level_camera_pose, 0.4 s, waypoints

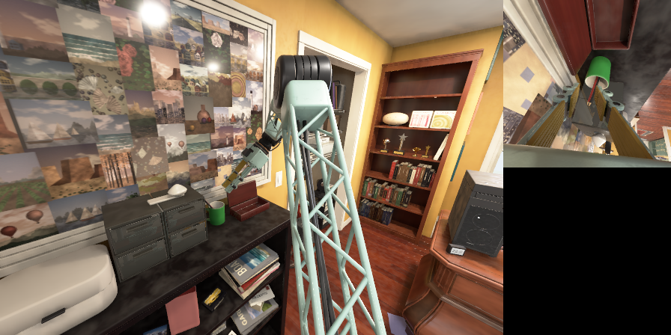R -118 365 855, -66 72 -20, 42 14 -90, 38. Camera 545, 0 30 95, 100 0 0
R470591464434572480542514410038

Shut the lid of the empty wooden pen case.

R480588479463593503554524419038
